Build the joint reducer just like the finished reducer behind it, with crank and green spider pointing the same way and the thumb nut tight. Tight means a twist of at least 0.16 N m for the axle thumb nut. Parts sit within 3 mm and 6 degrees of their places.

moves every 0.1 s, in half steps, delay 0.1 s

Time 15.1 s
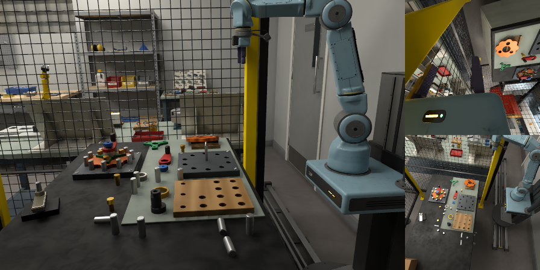C516 R540513551500600500506500400072e618472528

hold
B500503500
B500510500
B500520500
B500530500
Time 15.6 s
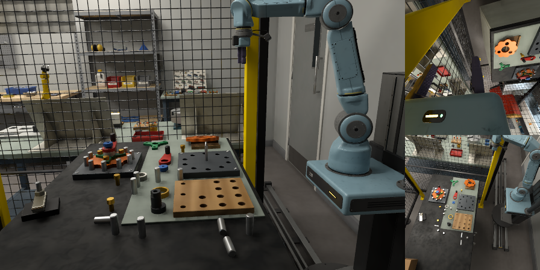C516 R541513547500600500506500400072e618472523

B500540499
B500548499
B500554500
B500559500
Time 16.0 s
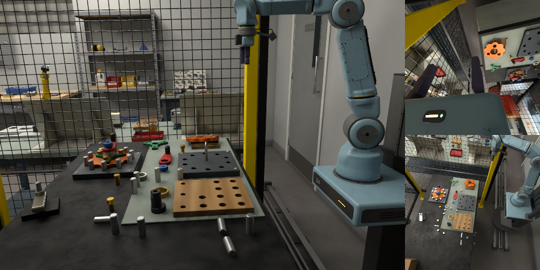C516 R542513527500600500506500400072e619472504

B500563499
B500566499
B500566499
B500566500
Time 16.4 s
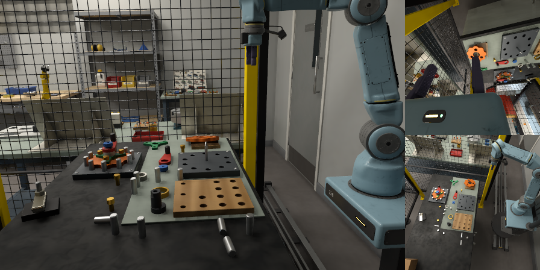C516 R544513499500600500506500400072e621472476

B500562500
B500559499
B499553499
B499546500
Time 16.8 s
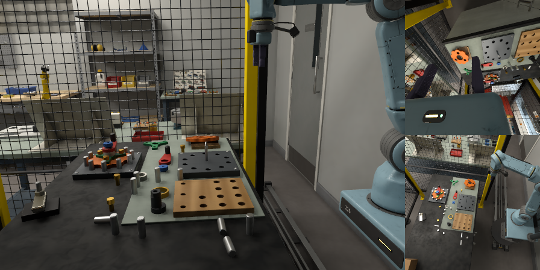C516 R545513473500600500506500400072e623472450

B500538500
B500530500
hold
hold
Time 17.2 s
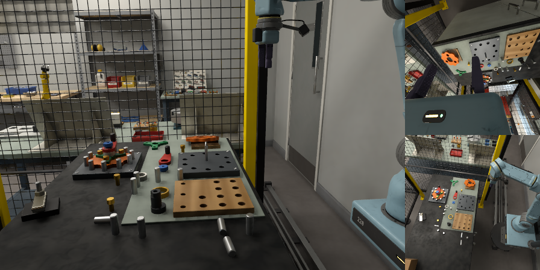C516 R546513460500600500506500400072e624472437

hold
hold
hold
hold
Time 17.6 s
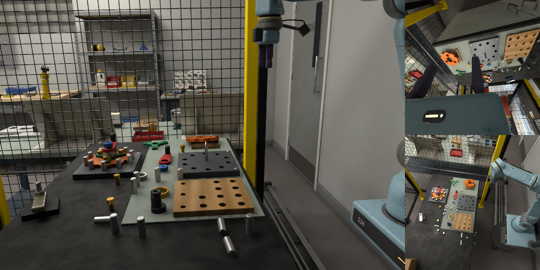C516 R546513461500600500506500400072e624472438

hold
hold
hold
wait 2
R500502500e502490501
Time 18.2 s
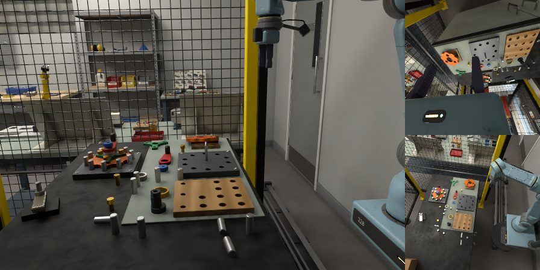C516 R546513461500600500506500400072e624472438

Re503480499
Re503470499
Re503466499
Re503464499
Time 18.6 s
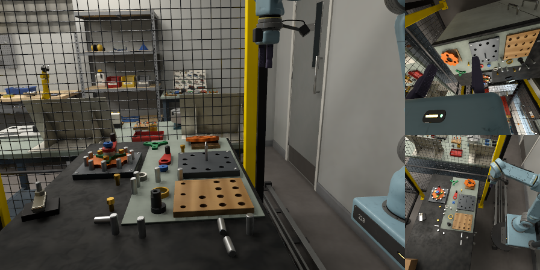C516 R546513461500600500506500400072e624467438

Re502464501
Re500466500
R500498500e500470500
Re500478500
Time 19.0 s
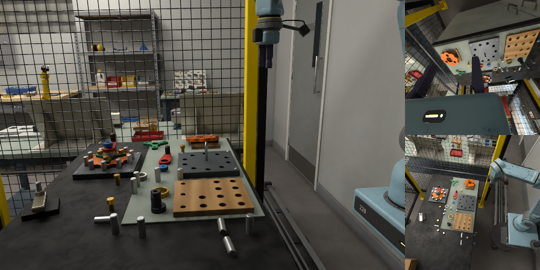C516 R546513461500600500506500400072e624459438

hold
hold
hold
hold
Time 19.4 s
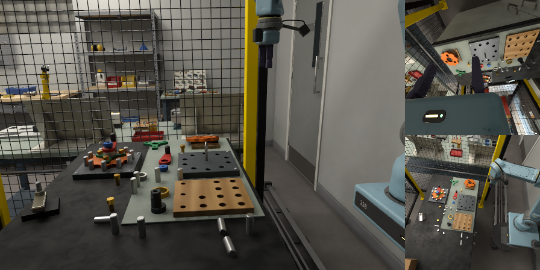C516 R546513461500600500506500400072e624458438

hold
R496504499
R489510494500500500494
R479522487
R470532481500500500488
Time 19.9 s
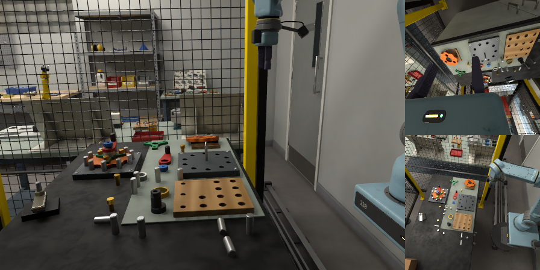C516 R544515460500600500506500400066e622459438

R460542476
R453550471500500500491
R448556467
R447560463500500500491
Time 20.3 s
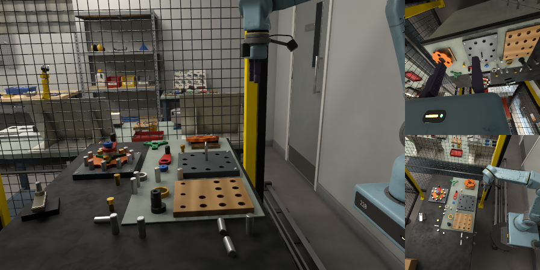C516 R534526454500600500506500400050e613461438

R447560465
R447558465499500502492
R446556467
R450554468500498500494
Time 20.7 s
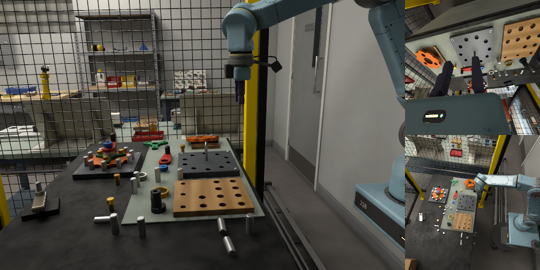C516 R522538446500600500506500400036e601466437

R458546475
R467536480
R477524486
R486514491
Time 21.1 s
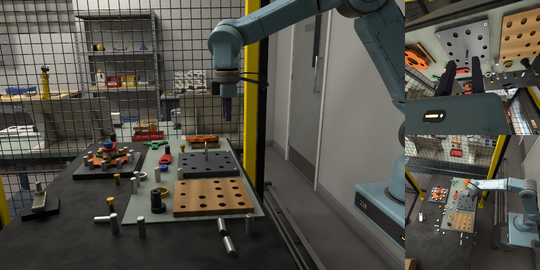C516 R515547441501600500506500400031e592471437

R493506496
R498502499501500503503
R500500500500500500503
R500500500500500500496
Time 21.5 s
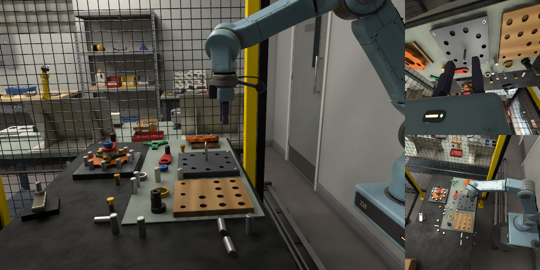C516 R514548441500600500506500400034e592472436

hold
hold
hold
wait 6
R495504496
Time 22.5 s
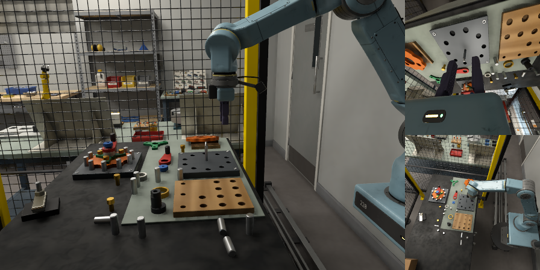C516 R514548441500600500506500400029e592472436

R488508492
R478518484
R468526476
R455534465
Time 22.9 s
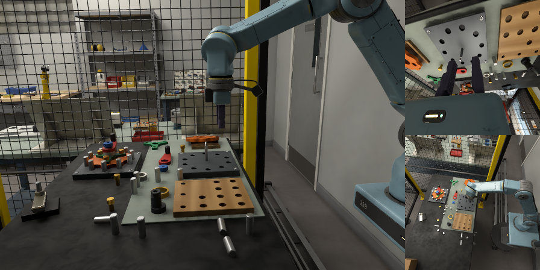C516 R509551438500600500506500400029e587475435

R444540460
R438544458
R437546457
R438544458
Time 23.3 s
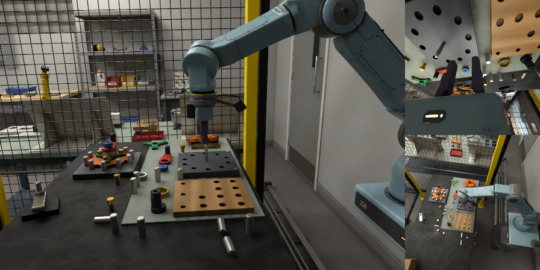C516 R497560429500600500506500400029e574485431

R442542459
R451534464
R461526472
R475518481
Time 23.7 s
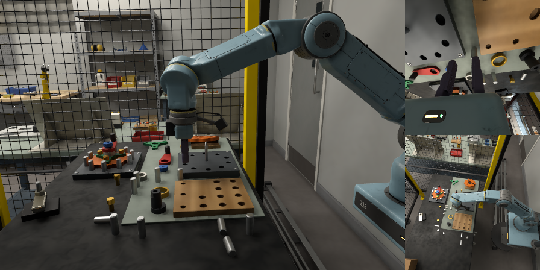C516 R486568421500600500507500400029e565496427

R485512488
R492504493
hold
hold
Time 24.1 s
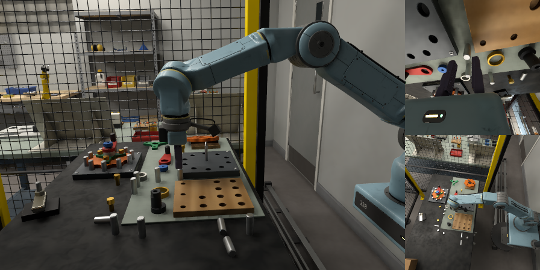C516 R484569419500600500506500400029e563499426

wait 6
R500502500
R501504503
R501510503
R501512503
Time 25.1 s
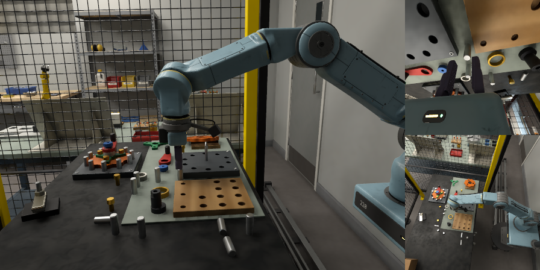C516 R484570419500600500506500400029e563499426

R501518503
R501520503
R501520503
R499516502
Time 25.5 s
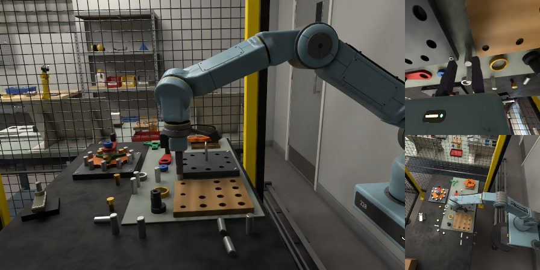C516 R484574420500600500506500400029e562500427

R500510500
R500506500
hold
hold
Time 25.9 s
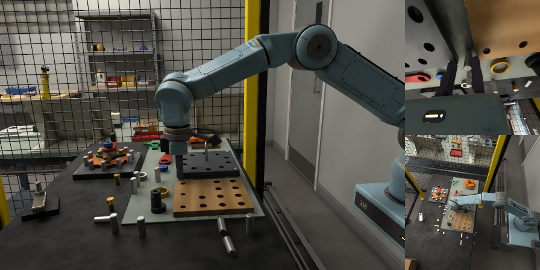C516 R484576420500600500506500400029e562501427

R500500500500500500470
hold
hold
hold
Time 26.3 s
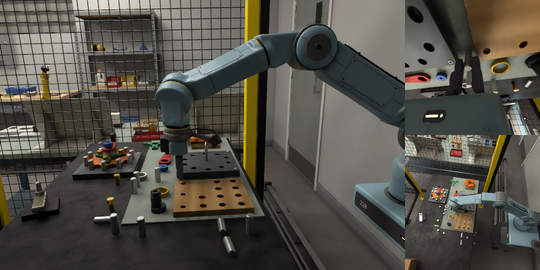C516 R484576420500600500506500400013e562501427

hold
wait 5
R500496500
R500490500
R500480500
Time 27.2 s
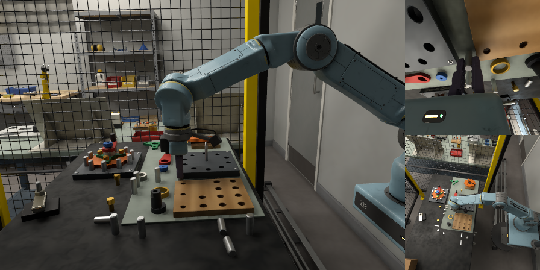C516 R484575420500600500506500400012e562500427

R500470500
R502462507
R505458516
R507468541
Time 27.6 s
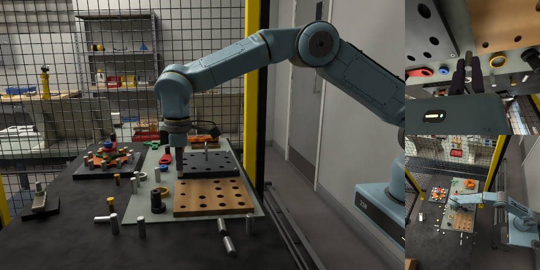C516 R484569421500600500507500400012e564497427

R509480560
R509488573
R511492573
R514494575
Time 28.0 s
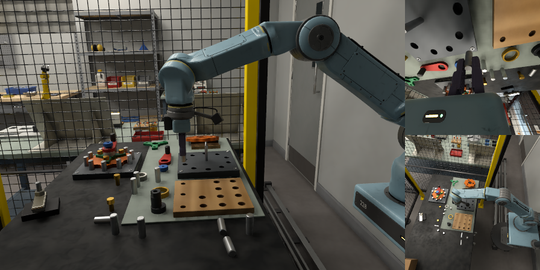C516 R486564434500600500507500400012e566495435

R521496575
R526498572
R531500570
R535502565
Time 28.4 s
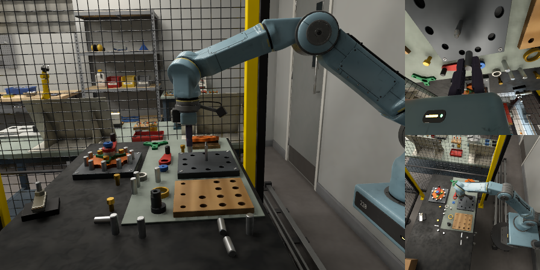C516 R491564450500600500506500400012e570491442

R536506561
R534508550
R529514540
R517520523
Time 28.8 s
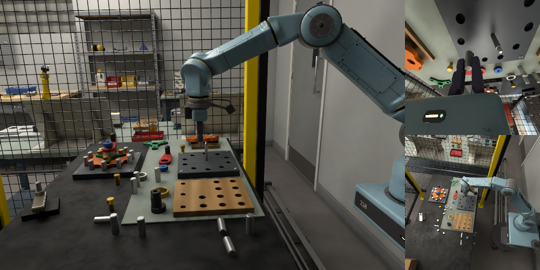C516 R498565462500600500506500400012e574487448

R507526511
R501522503
R502514501
hold
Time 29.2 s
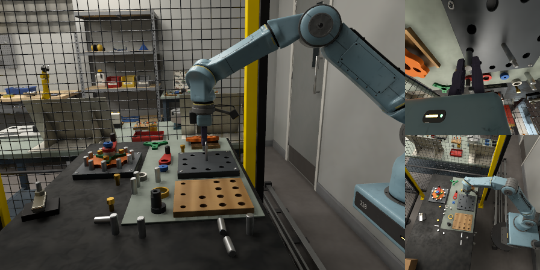C516 R500570464500600500507500400012e574488449

hold
hold
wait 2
R498502499
R499502497
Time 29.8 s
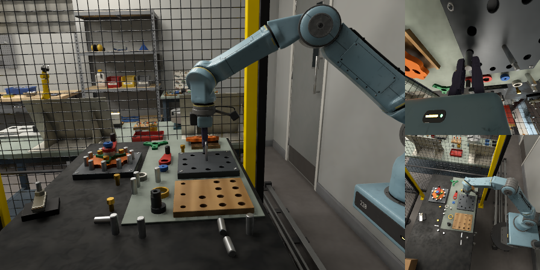C516 R500570464500600500506500400012e574488449

R499502497
R499502497
hold
R499502497
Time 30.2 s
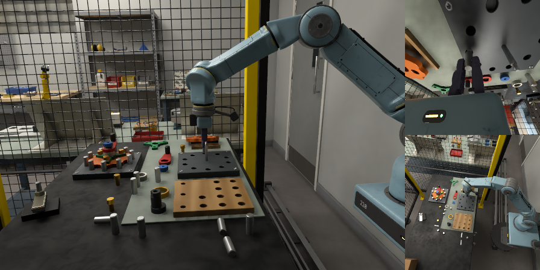C516 R500571464500600500506500400012e574488449

hold
hold
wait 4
R499500502
hold
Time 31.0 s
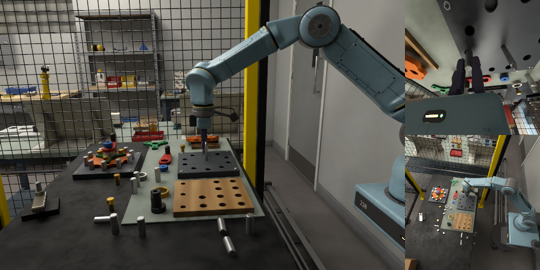C516 R500571464500600500506500400012e573488449

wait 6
R500502500
hold
R502504501
R502504501
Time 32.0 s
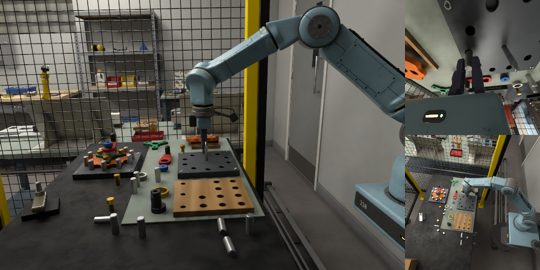C516 R500572464500600500506500400012e573488449

R502506501
R500506500
R500506500
R500506500
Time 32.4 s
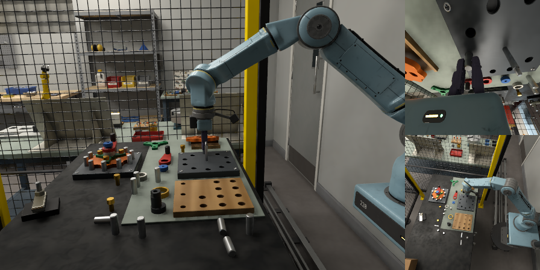C516 R500573464500600500506500400012e573489449

R500506500
R500504500
R500504500
hold
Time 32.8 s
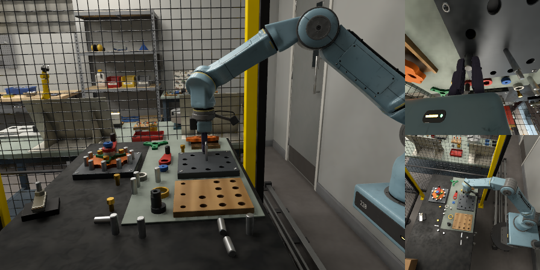C516 R500574464500600500506500400012e573489449

hold
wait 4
R500500500500500500514
R500500500500500500508
hold
